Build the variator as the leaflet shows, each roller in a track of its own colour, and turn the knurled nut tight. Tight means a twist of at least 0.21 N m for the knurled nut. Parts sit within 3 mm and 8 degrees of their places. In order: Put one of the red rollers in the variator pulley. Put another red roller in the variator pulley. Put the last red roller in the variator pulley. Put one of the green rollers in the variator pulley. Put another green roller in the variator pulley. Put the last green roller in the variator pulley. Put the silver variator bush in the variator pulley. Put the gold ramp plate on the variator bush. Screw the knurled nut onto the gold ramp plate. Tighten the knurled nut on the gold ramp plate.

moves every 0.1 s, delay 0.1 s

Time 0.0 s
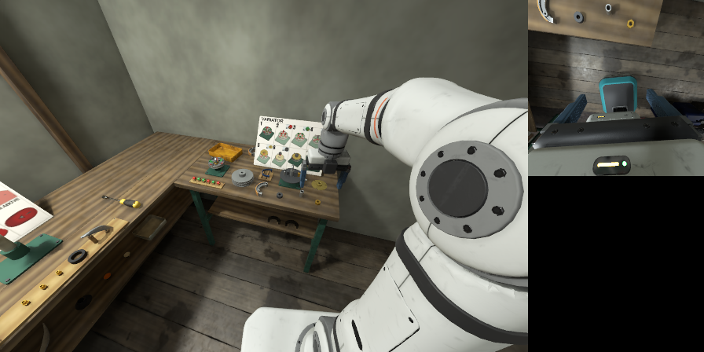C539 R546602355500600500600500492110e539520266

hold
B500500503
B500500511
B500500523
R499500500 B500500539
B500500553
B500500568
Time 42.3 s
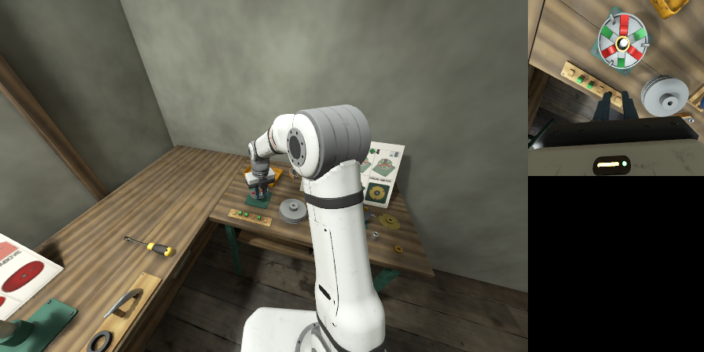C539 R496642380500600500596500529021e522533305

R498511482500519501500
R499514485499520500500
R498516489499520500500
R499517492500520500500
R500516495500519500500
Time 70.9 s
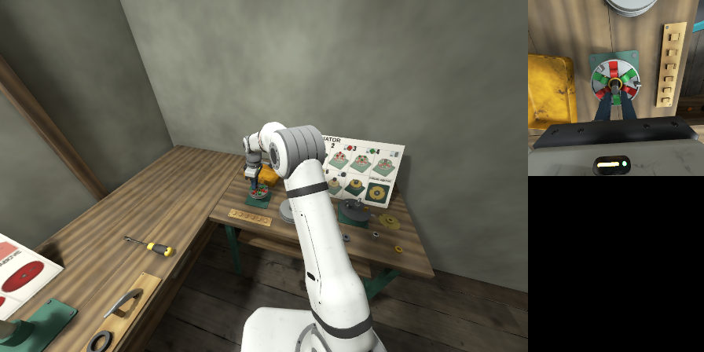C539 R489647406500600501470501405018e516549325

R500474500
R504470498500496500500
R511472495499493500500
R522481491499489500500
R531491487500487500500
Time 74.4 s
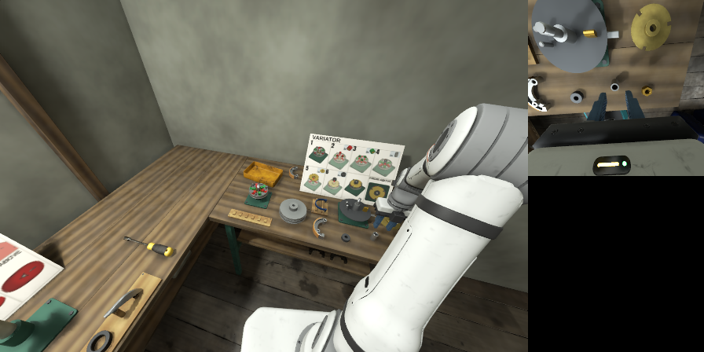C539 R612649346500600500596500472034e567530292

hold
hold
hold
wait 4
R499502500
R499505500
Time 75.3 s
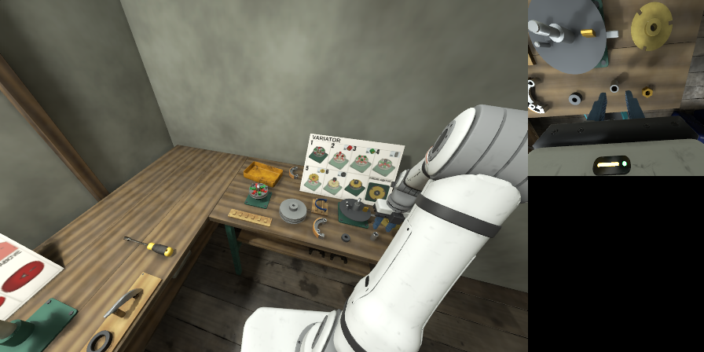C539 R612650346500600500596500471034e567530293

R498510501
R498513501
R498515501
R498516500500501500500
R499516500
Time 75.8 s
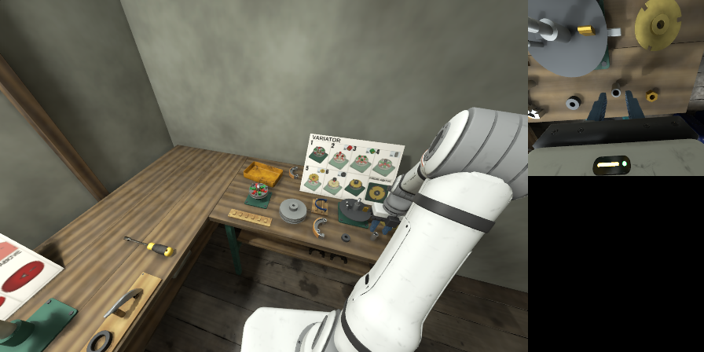C539 R611656347500600500596500471034e569532296

R500514500
R501510500
R501506500
R500503500
hold
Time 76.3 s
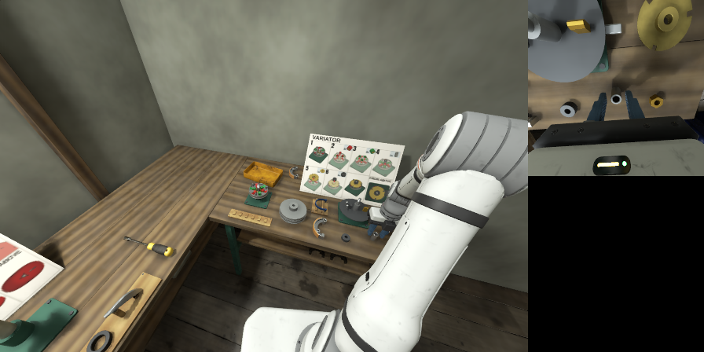C539 R612661347500600500596500471034e571534298

hold
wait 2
R500500500500500501466
hold
R500500500500500500500
hold
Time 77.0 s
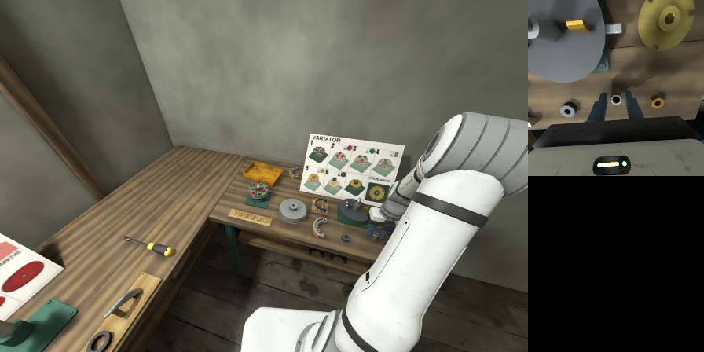C539 R611661347499600500596501471023e572534298

hold
hold
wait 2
R500497499
R500494499
R501489500
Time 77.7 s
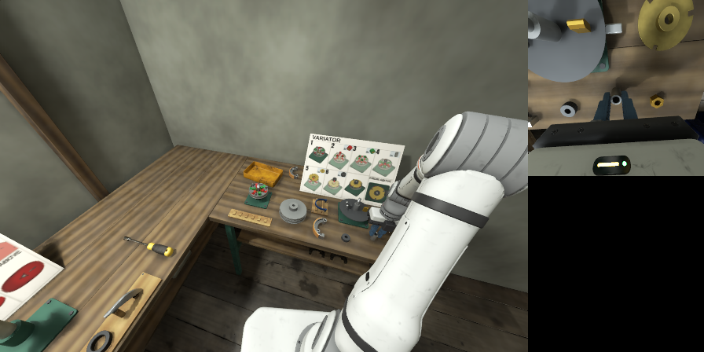C539 R611660347500600500596500471019e571534298

R501485501
R500479501
R498475501
R497470502
R494466503
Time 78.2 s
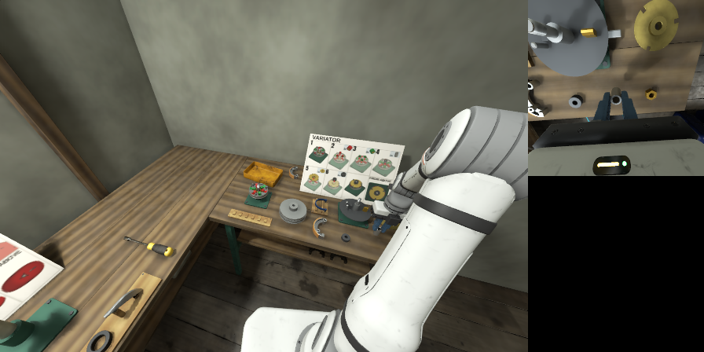C539 R611649347500600500596500471019e567530293

R486462506
R478462510
R468469515
R459477519
R452485523
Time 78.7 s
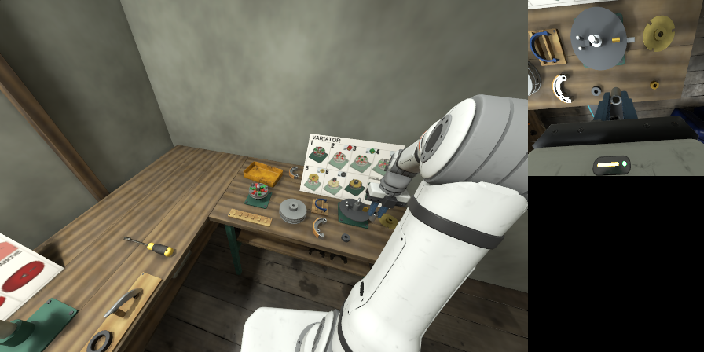C539 R598633353500600500596500471019e556525287

R449491525
R448497525
R449500525
R450499526
R450497526
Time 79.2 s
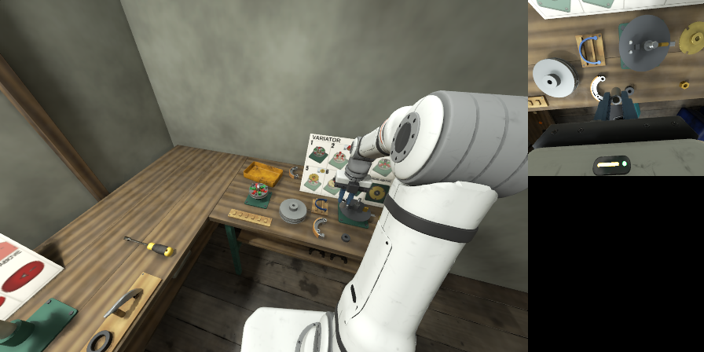C539 R572630366500600499596500471019e548525290

R450497525
R449499524
R450500525
R450499525
R450498524
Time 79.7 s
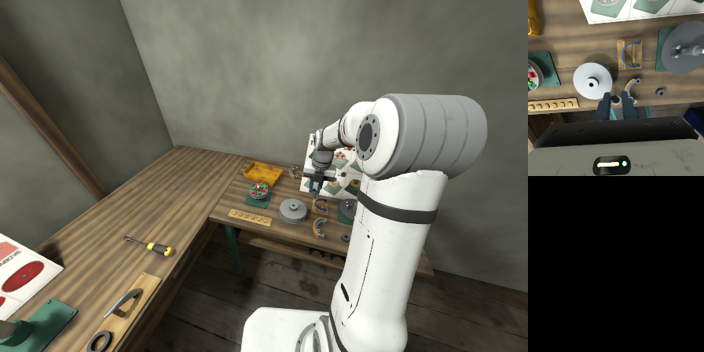C539 R546629379500600499596500471019e541528298

R449498523
R449498524
R450498525
R452497525
R454496524
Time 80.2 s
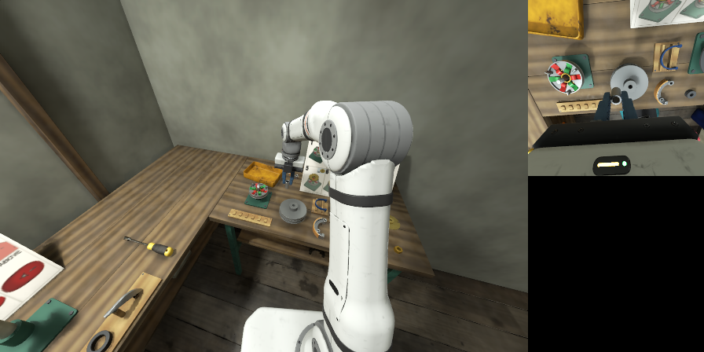C539 R520628392500600499596500471019e532533308

R457496522
R459498521
R463501518
R467504515
R474508511
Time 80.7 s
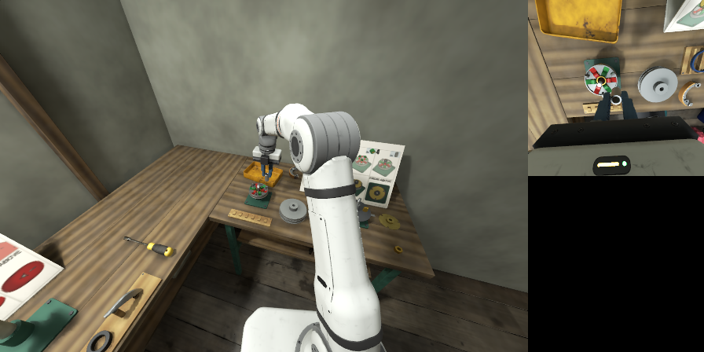C539 R500628402500600499596500471019e523541317

R480512508
R487515505
R493514502
R498510500
R500505499
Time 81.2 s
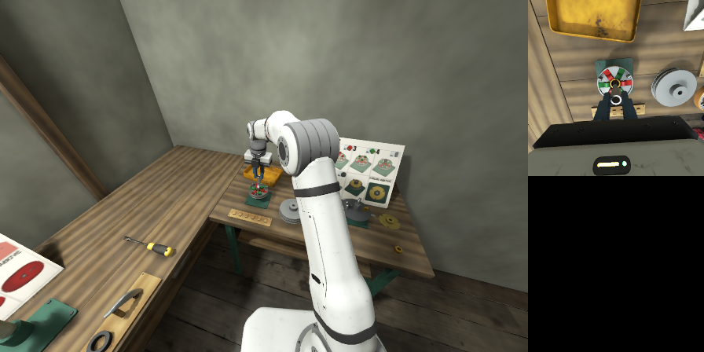C539 R494634405500600500596500471019e519545321

hold
hold
R500500500
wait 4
R500500500
R498502500
R497504500
R498505499
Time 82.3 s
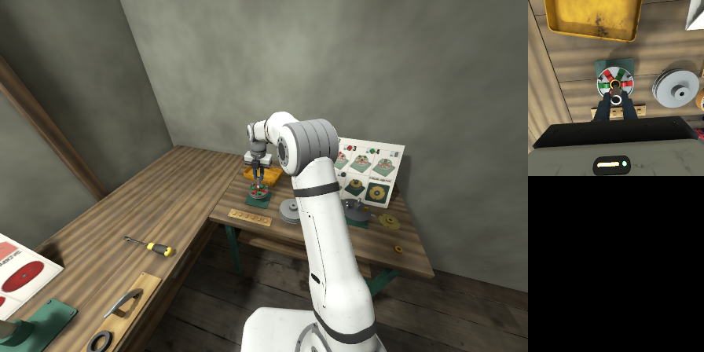C539 R493636405500600500596500471019e519545322

R500505499
R501505500
R500506501
R500506501
R500506501
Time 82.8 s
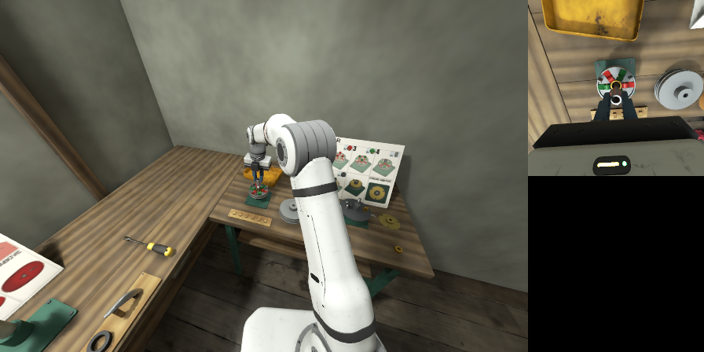C539 R493638405500600500596500471019e519546323

R500506501
R500506501
R500506501
R500505501
R500505501
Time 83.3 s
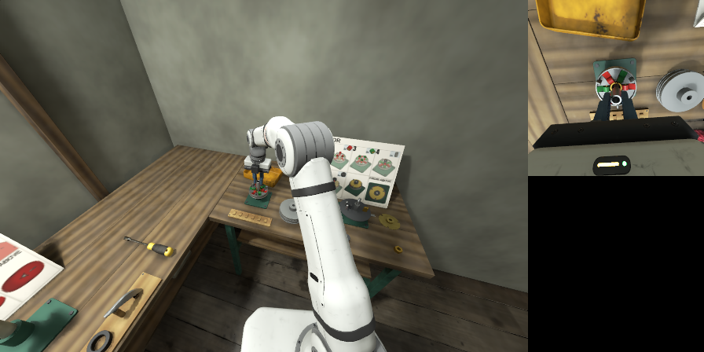C539 R493642405500600499596500471019e518547324

R499505501
R499506500
R499506500
R500506500
R500506500
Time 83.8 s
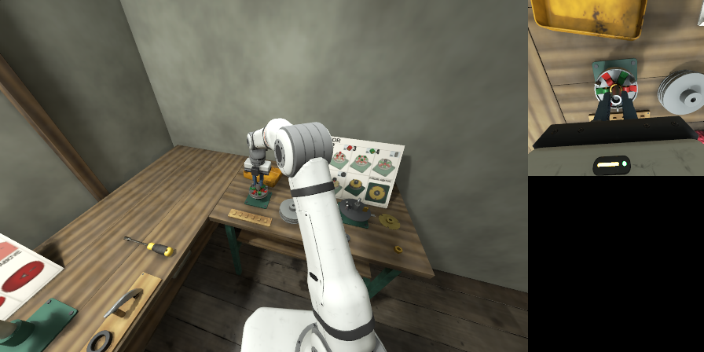C539 R493645405500600500596500471019e518548324

R500506500
R500506500
R500505500
R500505501
R499505501
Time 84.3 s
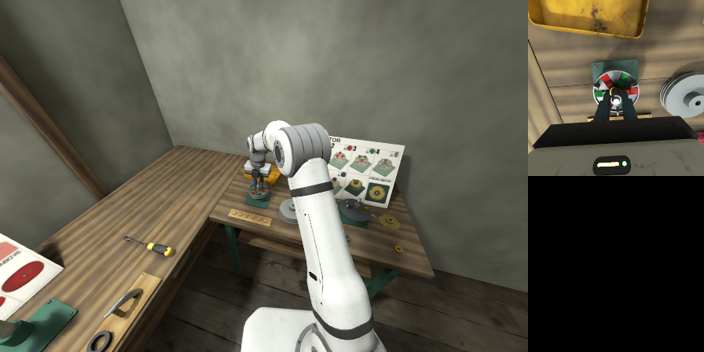C539 R493648405500600500596500471019e518549325

R499505501
R500504501
R500503501
hold
hold
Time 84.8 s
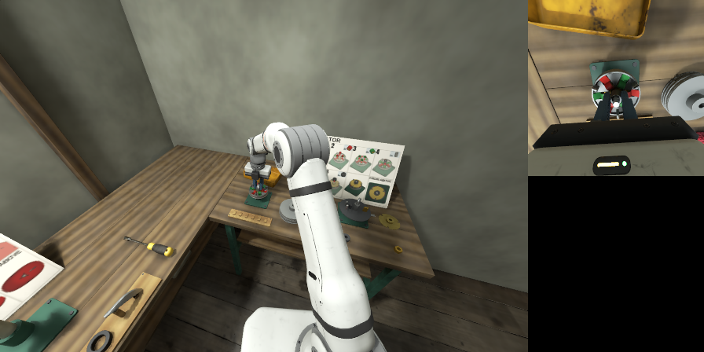C539 R493650405500600500596500471019e518549326

hold
hold
hold
R500500500500500500514
R500500500500500500509
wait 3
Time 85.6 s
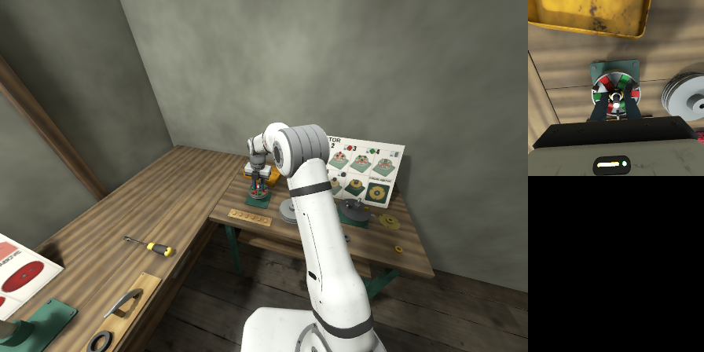C539 R493650405500600499596500471028e518549326

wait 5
R500497500
R500493500
R499487500
R499483500501500500516
R499477499
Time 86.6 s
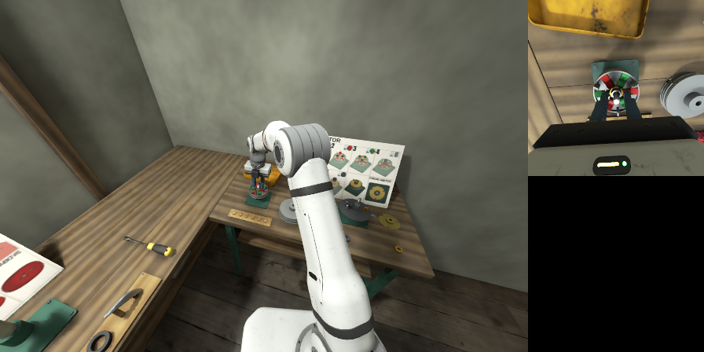C539 R493646405500600500596500471028e518548324

R501473498500500500500
R507470497
R516472496
R527481493
R536491491
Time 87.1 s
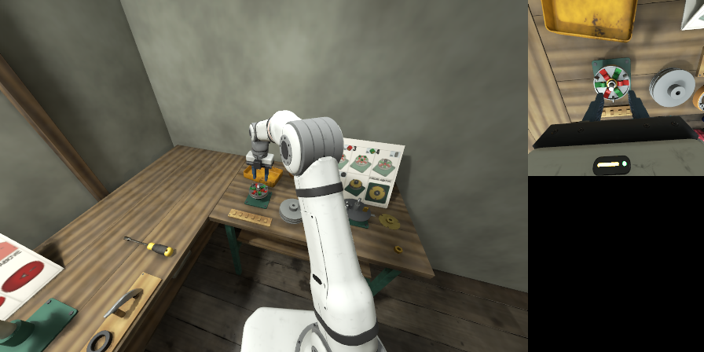C539 R499633403500600500596501471044e522542319

R541497489
R544499489500501500500
R546500488
R549500489500501500500
R550501489500501500500
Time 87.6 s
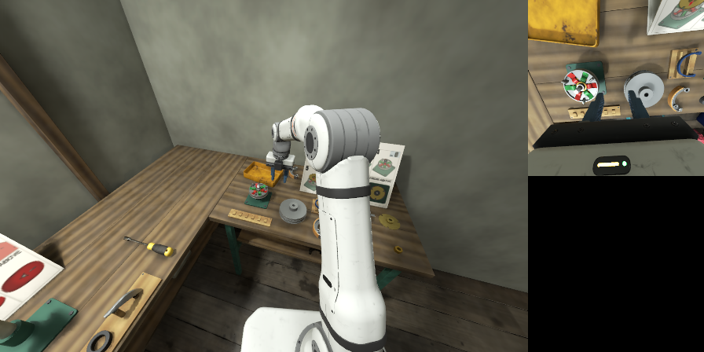C539 R522632397499600500595501470044e532536313

R552501488500502499500
R554500487
R555499487
R556501487500501500500
R555502488
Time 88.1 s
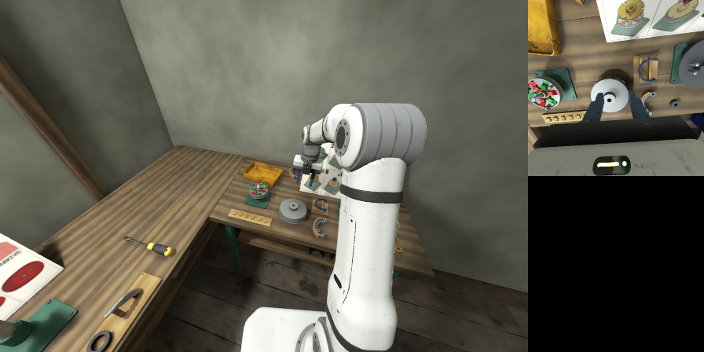C539 R550632390499600501595501468044e543533307

R554501487499502500500
R554499486
R556498486500501499500
R557498486500501499500
R558499487
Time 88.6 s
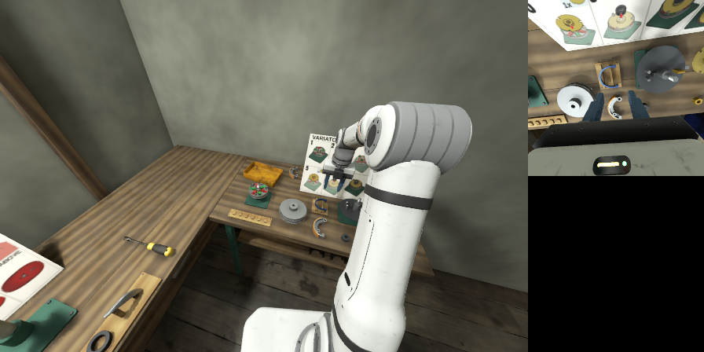C539 R578632383499600500594501465044e553532304

R558500488500501499500
R556500488500502499500
R554500487
R554500487500501500500
R554500486500501500500
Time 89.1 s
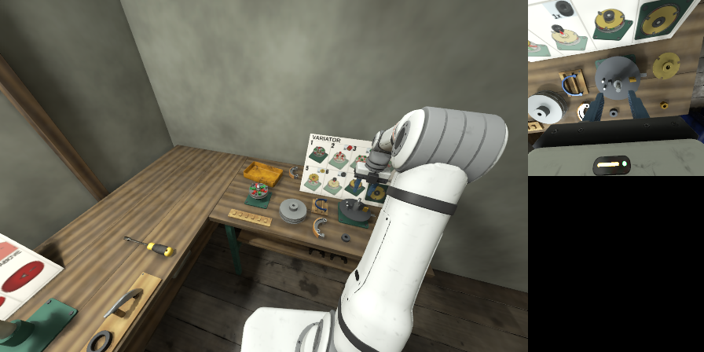C539 R607632376499600500593501463044e565535304

R555500486
R555501487500501499500
R551508488500502499500
R545515490
R534523493
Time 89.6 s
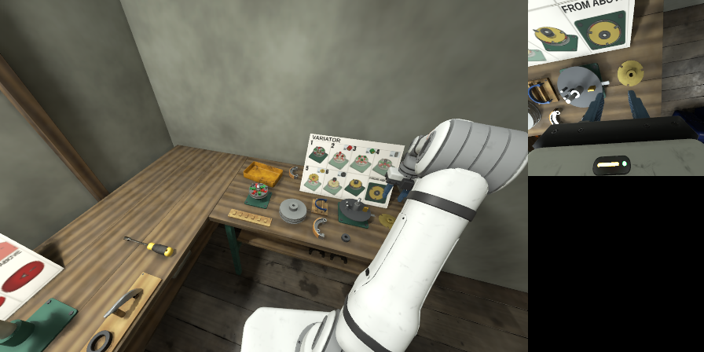C539 R634635370499600500592501461044e578541305

R524529495
R513532497
R506532498
R501528498
R499524498
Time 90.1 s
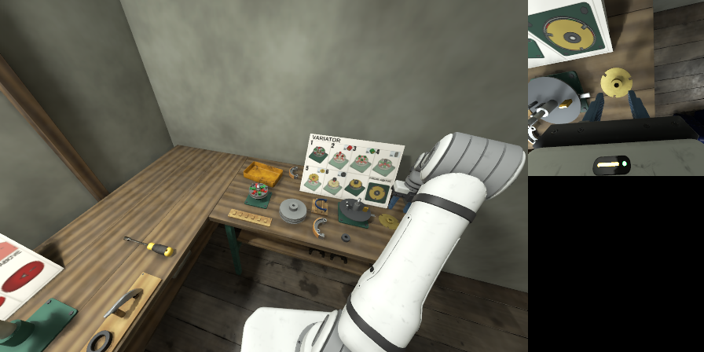C539 R641651368499600500592501461044e585547309

R500519499
R501516500
R501510501
R501506501
hold
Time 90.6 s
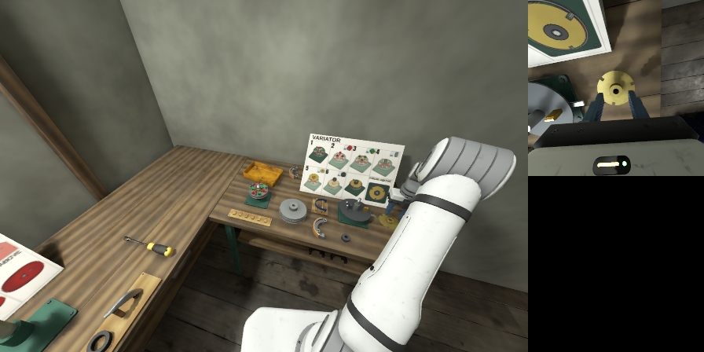C539 R641658368500600500592500461044e587550311

hold
hold
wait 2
R500502499
R499505498
R499509498
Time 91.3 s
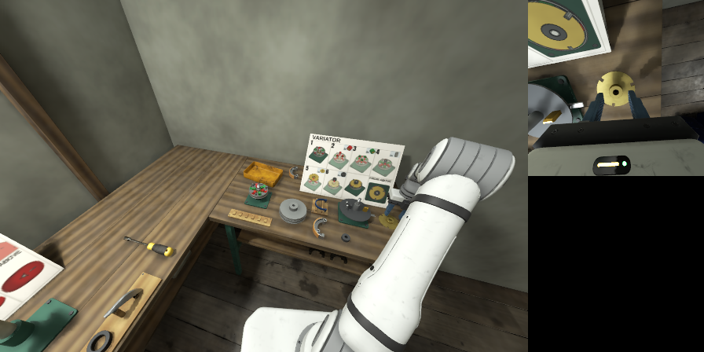C539 R641659368500600500592500461044e588550311

R499511498
R499513499
R500512499
R500510500
R500507500
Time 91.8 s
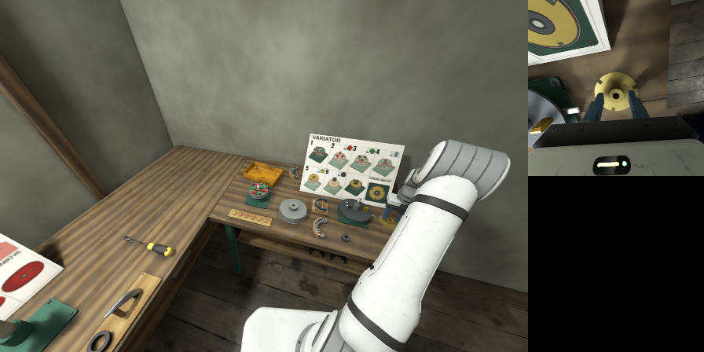C539 R641665367500600500592500461044e589552312

hold
R500501500
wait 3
R500499500500500500460
R500500500500500500460
R500500500500500500460
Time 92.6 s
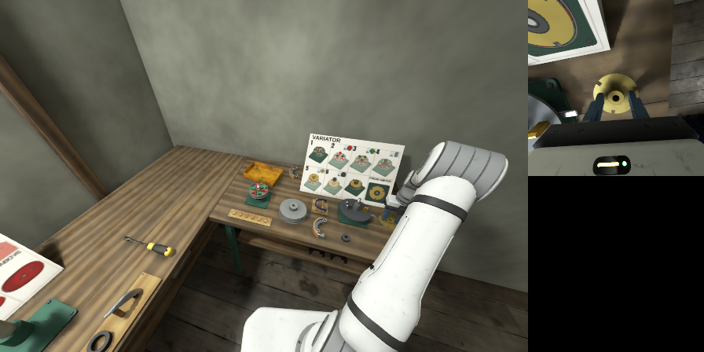C539 R641666367500600500592500461039e589553312

R500500500500500500466
hold
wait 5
R500496500
R500491499
R501485500
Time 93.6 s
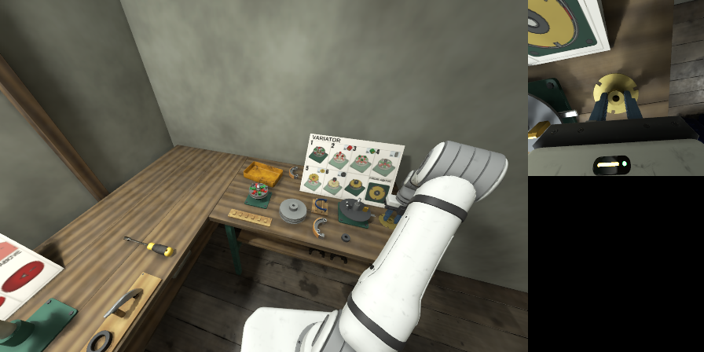C539 R640665367500600500592500461029e589552312

R501482500
R500478500
R498475500
R499470501
R500467502
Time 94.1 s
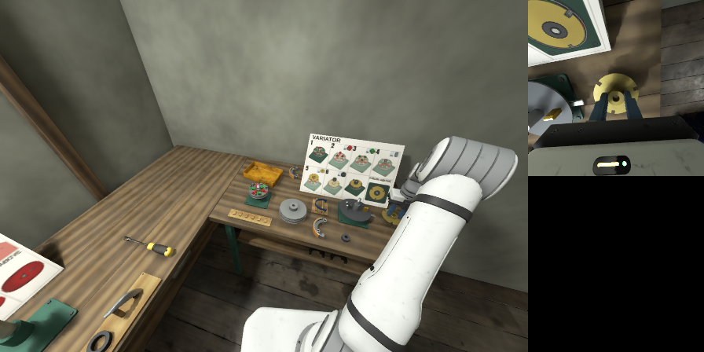C539 R640655367500600500592500461029e586548309

R499464501
R496462501
R487460503
R476462505
R462474508500499500500
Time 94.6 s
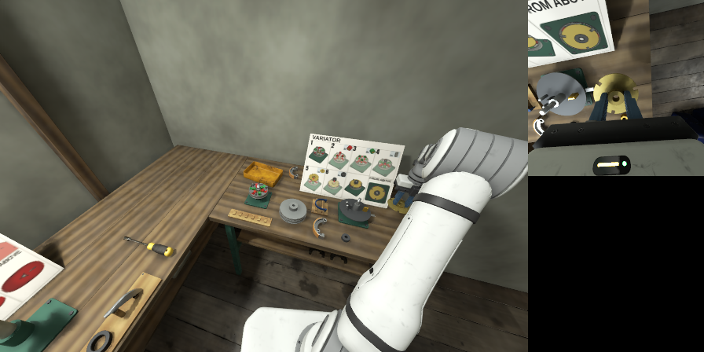C539 R637636369500600500592500461029e578540304

R452486510500498500500
R446495512500497501500
R445498512500496501500
R445501513500496501500
R444502514500496500500
